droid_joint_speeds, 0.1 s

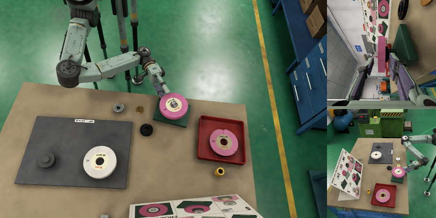R joints -5 89 -103 132 -8 -98 9, 526 487 72, 77 64 0, 0 0 -100, 40. Torso joints 578. Camera 1104 543 951, -49 -5 -87, -22 97 7

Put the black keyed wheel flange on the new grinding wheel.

[0.07, 0.19, 0.36, 0.29, 0.60, -0.12, -0.08, 0.40, -0.044]
